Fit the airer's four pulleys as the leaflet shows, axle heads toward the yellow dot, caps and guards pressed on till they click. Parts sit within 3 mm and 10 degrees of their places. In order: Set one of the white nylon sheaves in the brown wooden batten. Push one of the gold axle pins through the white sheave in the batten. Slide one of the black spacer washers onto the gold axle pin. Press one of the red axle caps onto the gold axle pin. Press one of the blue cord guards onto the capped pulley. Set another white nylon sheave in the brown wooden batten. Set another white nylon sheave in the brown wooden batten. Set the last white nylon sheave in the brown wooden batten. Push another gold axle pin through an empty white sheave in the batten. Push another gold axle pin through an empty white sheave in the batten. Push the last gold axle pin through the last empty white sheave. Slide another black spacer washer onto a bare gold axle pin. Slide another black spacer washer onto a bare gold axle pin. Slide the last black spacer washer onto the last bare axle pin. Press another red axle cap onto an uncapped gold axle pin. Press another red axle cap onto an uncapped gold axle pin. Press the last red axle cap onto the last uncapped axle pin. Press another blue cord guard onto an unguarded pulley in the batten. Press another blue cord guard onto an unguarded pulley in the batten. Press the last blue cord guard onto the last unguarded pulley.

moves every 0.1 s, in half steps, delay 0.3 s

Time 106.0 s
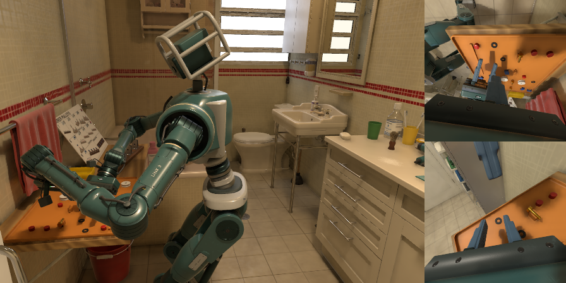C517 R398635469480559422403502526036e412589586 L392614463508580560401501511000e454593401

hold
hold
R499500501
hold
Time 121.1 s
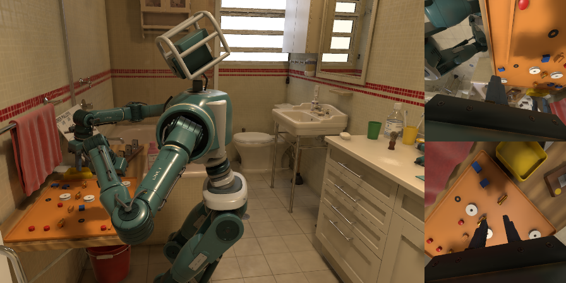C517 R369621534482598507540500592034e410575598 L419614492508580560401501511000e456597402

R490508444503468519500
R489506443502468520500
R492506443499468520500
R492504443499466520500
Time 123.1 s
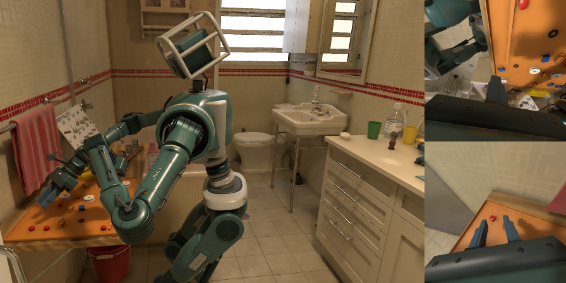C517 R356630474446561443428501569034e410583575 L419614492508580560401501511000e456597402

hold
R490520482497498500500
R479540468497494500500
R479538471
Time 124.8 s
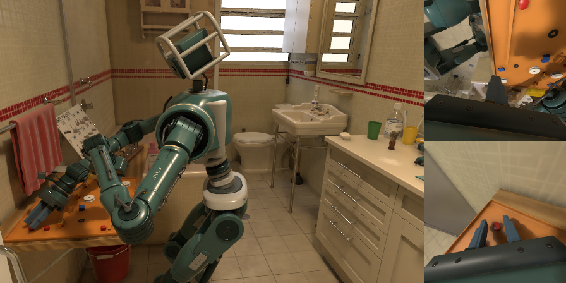C517 R351643465449558436423501563034e415589561 L419614492508580560401501511000e456597402

R500500500499500499474
Re497492500
hold
hold
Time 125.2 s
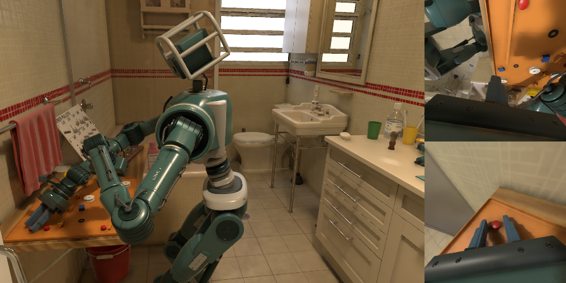C517 R351644465448557436423501563034e415591560 L419614492508580560401501511000e456597402

hold
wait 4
R501484501
R504466504
R511448525503506497500
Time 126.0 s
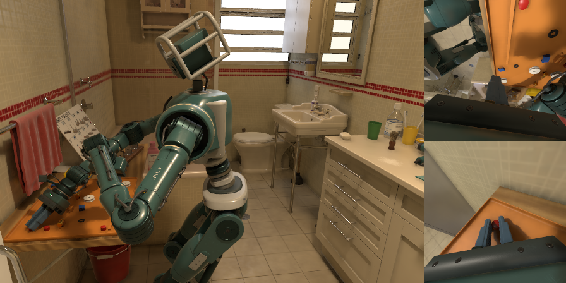C517 R351644465449557436423501563017e415590560 L419614492508580560401501511000e456597402

R522444545507512496500
R522456558509520492500
R518480559511528488500
R512492559514532485500e492482521
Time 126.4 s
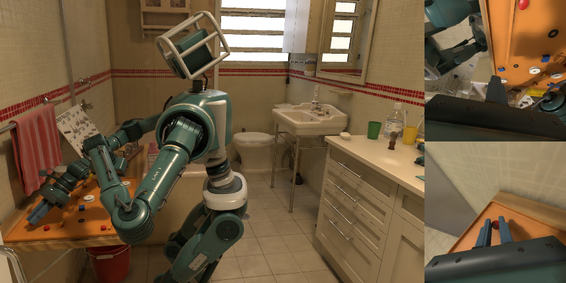C517 R352638467448558437424501565017e413587565 L419614492508580560401501511000e456597402

R511496557514532485500e493480517
R510500559512532484500
R507498561511534482500
R509496561510534481500
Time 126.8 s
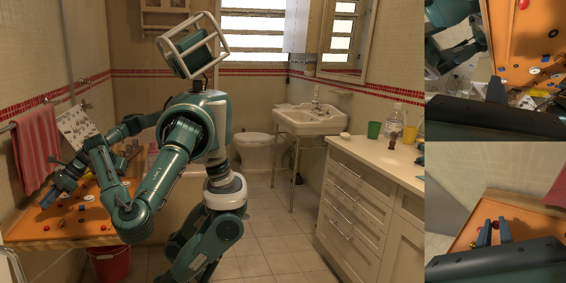C517 R357632479442566452437501578017e410584575 L419614492508580560401501511000e456597402

R512496559510532481500
R511494560510532481500
R510492559507534481500
R510492559504534480500
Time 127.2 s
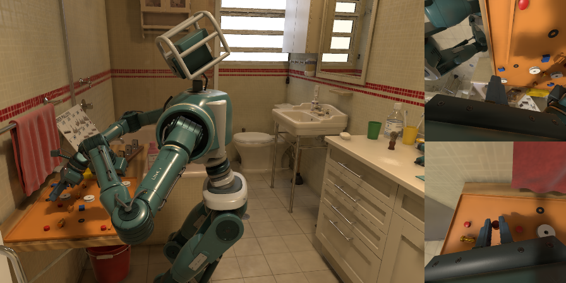C517 R359631492442577472457501590017e409581578 L419614492508580560401501511000e456597402

R511496557504532480500
R511494560504532480500
R514492560504532480500
R512492562501532480500
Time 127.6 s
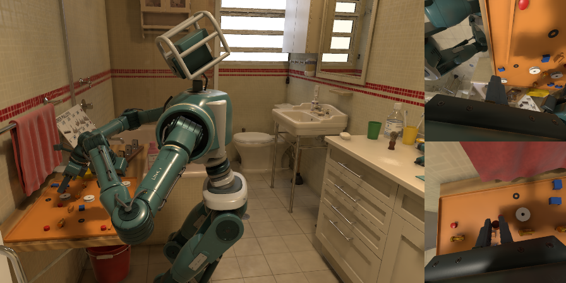C517 R362629504449585489481501598017e409579581 L419614492508580560401501511000e456597402

R511494560500532479500
R511496560498532480500
R511496560497532481500
R510494559495532480500
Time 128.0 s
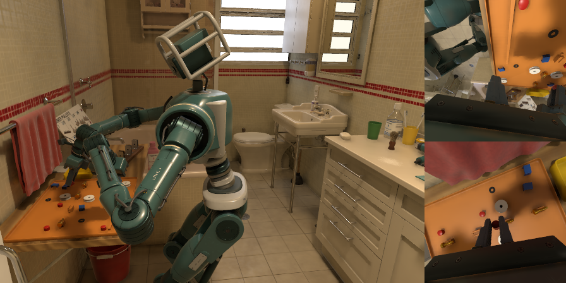C517 R365627517461592501505501600017e409578586 L419614492508580560401501511000e456597402

R510494556495532480500
R511494554494532481500
R511496554492532483500
R511496557492532483500
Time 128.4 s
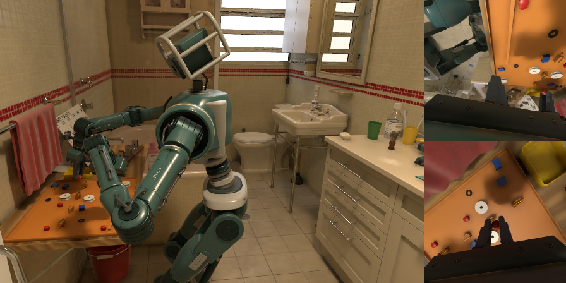C517 R367626529476597506528501596017e410579594 L419614492508580560401501511000e456597402

R512496559491532481500 L500498500
R515496559488532484500 L497486505
R517498558488532484500 L489474518
R514496557487532485500 L475478552
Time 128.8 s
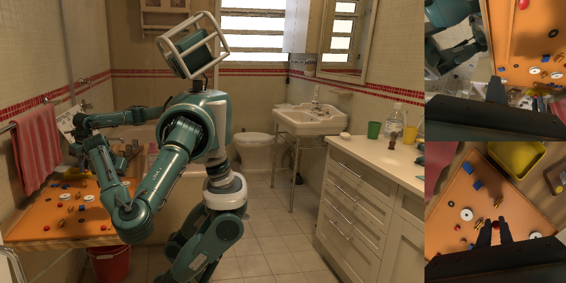C517 R370625541490599505550501586017e412580602 L419614492508580560401501511000e456597402

R510494559487532485500 L460486584
R509492561485532486500 L453492604
R509492561485532486500 L453494607
R511494560485532489500 L456498607
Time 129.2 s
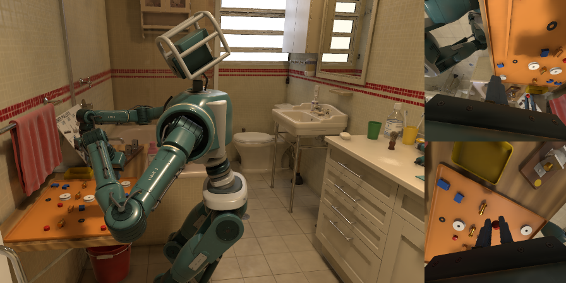C517 R373624553502600497570501572017e416582613 L417610497507580560401501511000e448600407

R511496560485532489500 L458500605e435510604
R512496559482532489500 L455498605
R512494559481532490500 L452494605
R512496559482532492500 L453496607
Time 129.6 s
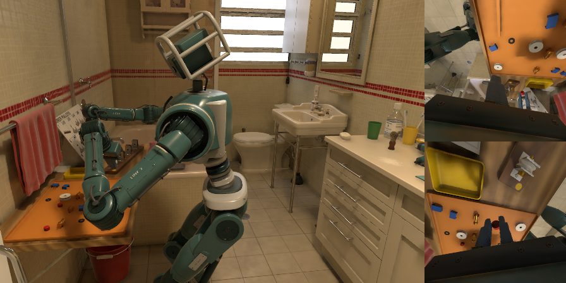C517 R375622566509598484585501553017e423583624 L407609519508580559401502511000e428605428

R514496560482532495500 L457500608
R512496562482532495500 L459504607
R511496563480532496500 L458504603
R509496561480532496500 L455504600
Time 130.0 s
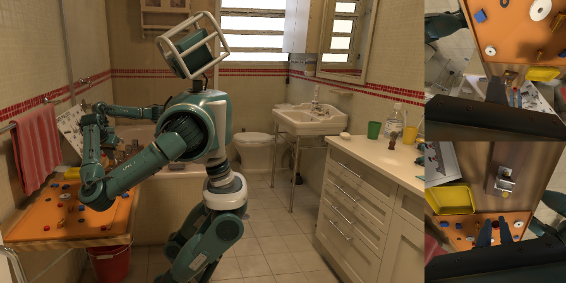C517 R377621579510594469595500531017e433585635 L397608542508580559401502511000e417604450

R510496559480532499500 L454504598
R510502556482532500500 L455506597
R511512552482528500500 L457516593
R508524533489518499500 L465548572
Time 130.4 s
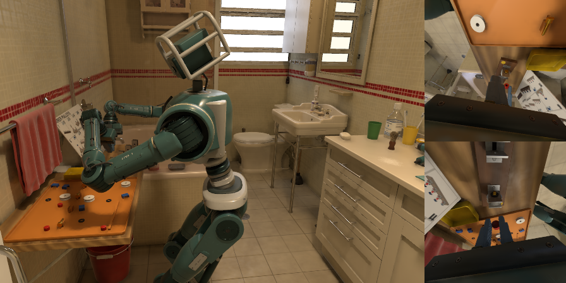C517 R380620592504589454600500507017e445584645 L388609564508580559401502511000e411598470

R502528514494508500500 L476574545
R501520501 L488556519
L496524504
R500500500501500501500
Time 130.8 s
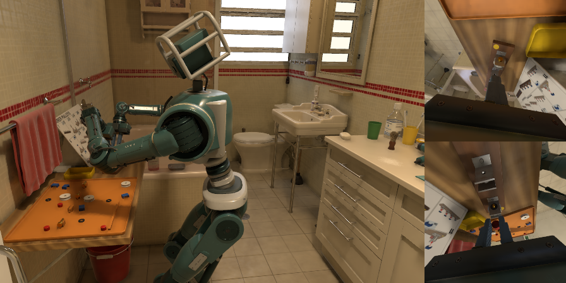C517 R382622602493582444599500488017e457583651 L380613583508580559401502512000e412592489

L499502499
L500504500
L500516500
L500528500
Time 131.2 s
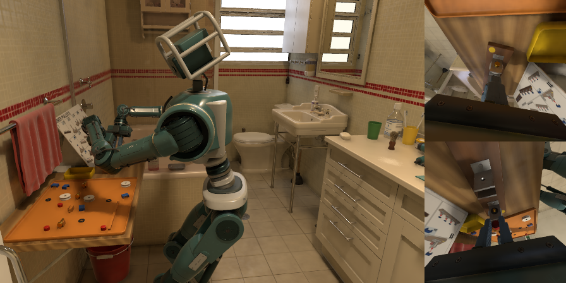C517 R382625602493582443599500487017e458584651 L379621586508580559401501511000e413594491

L499522499
L500508500
hold
hold
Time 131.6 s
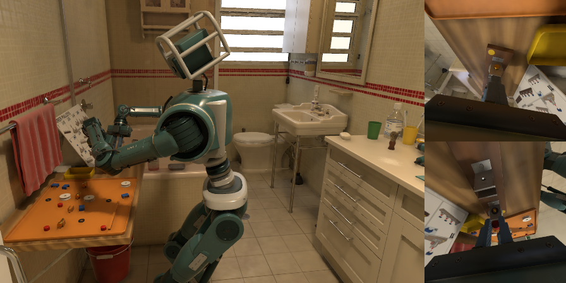C517 R382625602493582444599500487017e458584651 L379624586508580559401501511000e414595491

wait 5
R501510499 L500510500
R500520500 L497522500
R500534500 L497534500
R499542501500502500500 L499538501
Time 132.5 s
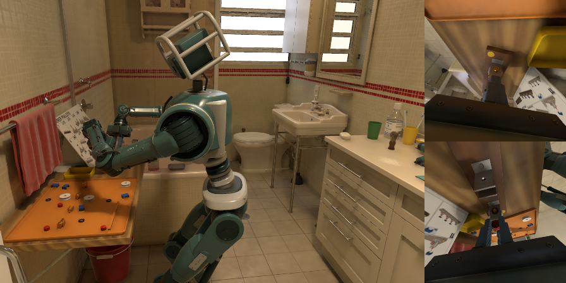C517 R382625602492582444599500487017e457584651 L379625586508580560401501511000e414596491

R500542500 L500536503
R501536501 L500532503
R501526501 L500522506
R500516500501500499500 L500510508
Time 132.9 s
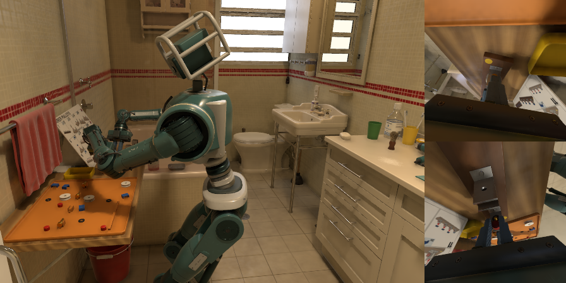C517 R382632602492582444599500486017e458586651 L378632586508580560401501511000e416598491

R500508500 L501502507
hold
hold
R499500493
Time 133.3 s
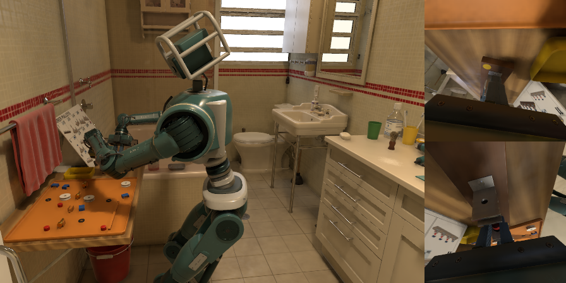C517 R382637602493582444599499486017e458588650 L378636588508580560401501511000e417599493

R499498487
R499498484
R501500489
R500500494
hold
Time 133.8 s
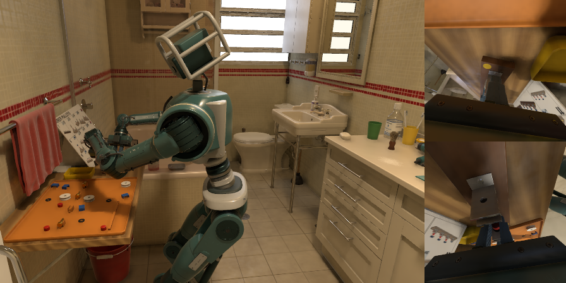C517 R382637601493583444599499486017e457588650 L378636588508580560401501511000e417599493

hold
R500500494 L500500506
R498500489 L501500510
R498500486 L502498514
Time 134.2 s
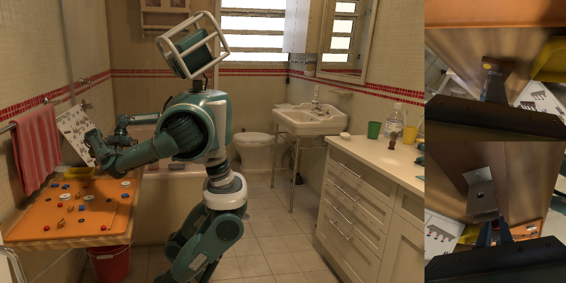C517 R382637599493583444599500486017e457588650 L378636588508580560401501511000e417599493

R498500483 L503496516
R499500474 L505494509
R498500464496498501500 L506492497
R494500449 L504494480
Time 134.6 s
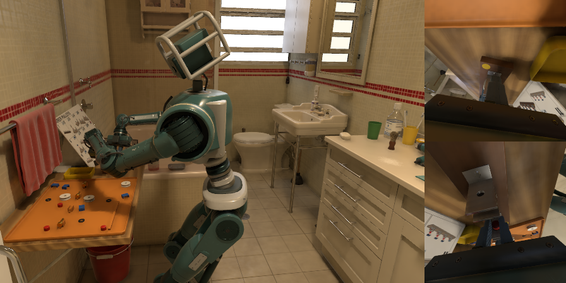C517 R381637599492583445599499486017e457588650 L378636588507581559401501510000e417598494

R495500437 L502496469
R495498440 L500496470
R496498450 L501498480
R498498464 L503498492
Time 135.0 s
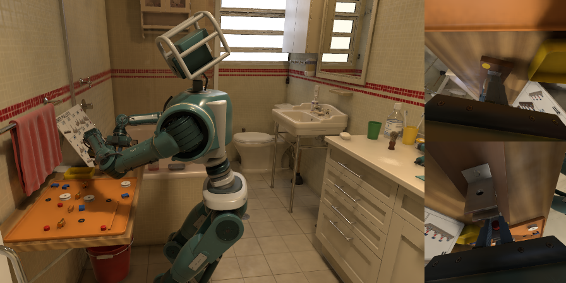C517 R381637597492584446599500485017e456589649 L378636585507581558401501511000e416599491

L505498503
hold
hold
R500500492 L505498506
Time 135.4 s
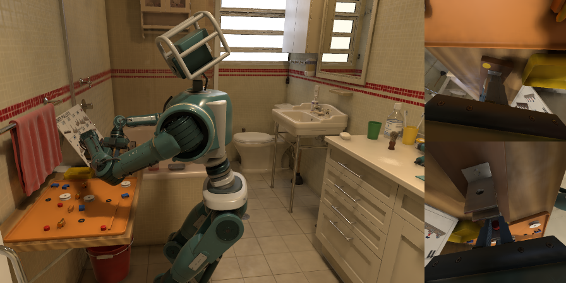C517 R380637590492583445599500485017e453590647 L377636579507581559401501510000e416602485

R503500500 L503498503
R503500503 L501498499
R503498506 L502498496
R503498506
hold
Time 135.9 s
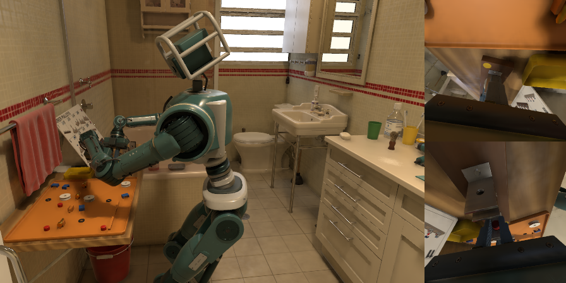C517 R380637590492583444599500486017e454590647 L377635578507580559401501511000e416602485

hold
R501500504500500500515 L497488494
R501496504 L498472489500500500536
R501484507 L499442487
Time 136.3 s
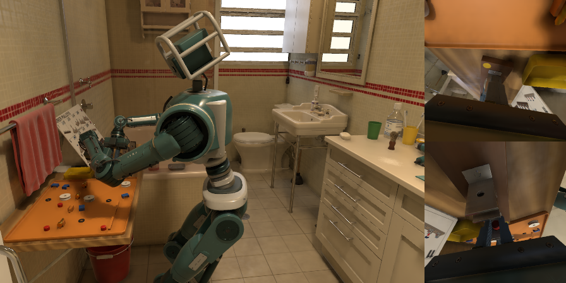C517 R381637590492582444599500486017e454590647 L377635578508580560401501511000e416602484

R501466510500498500514 L504424478499500499500e480472478
R501444504501496499500 L512440444496498498500
R500432492504490499500 L518470409494496500500
R499450472510480499500 L519488389493496501500
